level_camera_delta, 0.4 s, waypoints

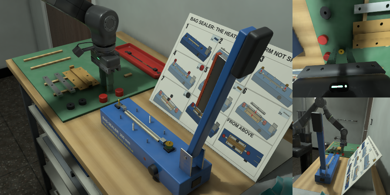R -127 544 890, 0 100 0, -59 0 81, 29. Base. Camera 571, 0 55 83, 100 -1 0

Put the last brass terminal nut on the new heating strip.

R502502501500500500500
